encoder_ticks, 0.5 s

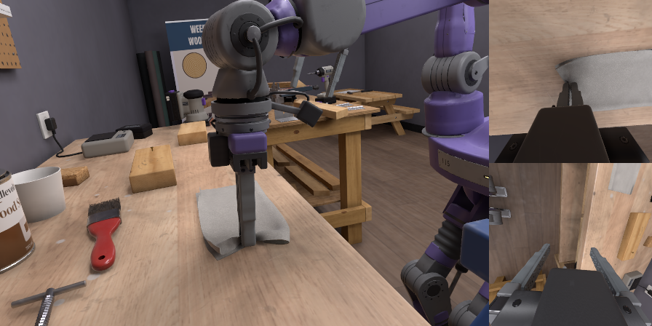R joints -16 -10 98 -9 63 -71, 409 -78 1031, 36 -1 -93, 93 -1 36, 80. L joints 9 49 92 2 79 -10, 657 283 894, 7 0 -100, 0 -100 0, 4. Torso joints 291. Camera 713 664 1107, -16 -94 -29, -97 20 -11
1860,1931,3160,1945,2764,1243,80,2152,2604,3094,2071,2942,1939,4,291

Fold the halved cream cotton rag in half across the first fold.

1861,1931,3159,1946,2764,1242,80,2146,2599,3078,2070,2941,1944,5,291
